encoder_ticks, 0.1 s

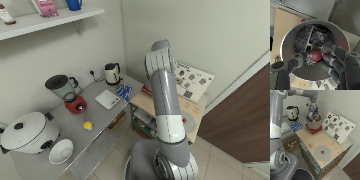R joints -22 44 -35 76 3 78 -20, 719 1 1136, 4 -1 -100, 96 -29 4, 45, tips 0 -35 176, 30 32 178, 0 33 179, -30 32 178. Torso joints 880. Base. Camera 17 161 1745, 64 4 -76, 6 -100 0
1802,2545,1647,2908,2086,2939,1815,45,0,-35,176,30,32,178,0,33,179,-30,32,178,880,0,0,2048

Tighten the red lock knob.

1847,2527,1718,2911,2051,2922,1543,45,0,-35,176,30,32,178,0,33,179,-30,32,178,880,0,0,2048
